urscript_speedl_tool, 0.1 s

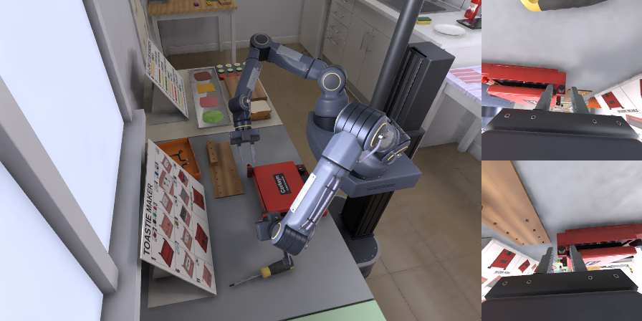R 22 800 843, 14 71 -69, 98 0 20, 32. L 81 799 557, -15 71 69, -98 0 -21, 35. Base. Camera 1691, -1 69 73, 100 1 0

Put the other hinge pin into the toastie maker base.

speedl(in_tool([0.001, 0.015, -0.133, 0.00, 0.00, 0.00]), a=5) # right
rq_move(117) # right
speedl(in_tool([0.000, -0.018, -0.132, 0.00, 0.00, 0.00]), a=5) # left
rq_move(115) # left
set_base([0.000, 0.000, 0.00])
